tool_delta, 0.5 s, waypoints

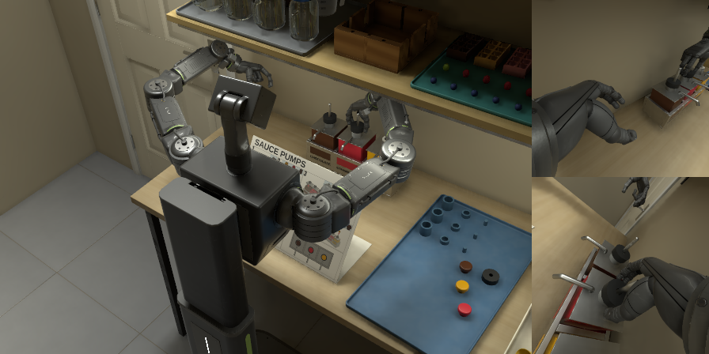R 231 1193 1589, -1 100 0, -62 0 79, 54, tips 12 6 105, 20 72 105, 5 72 105, -9 34 55, -18 33 50. L -82 1148 1778, 39 77 -51, -80 0 -60, 49, tips 13 -8 104, 20 -70 106, 5 -70 106, -8 -34 55, -18 -33 50. Base. Camera 1391, -4 66 75, 100 6 0

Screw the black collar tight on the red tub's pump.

R500500501500500500487t500508500i500491500m500498500r500500500l500500500 L500500500500500500499t500501500i500500500m500500500l500500500 B500500500
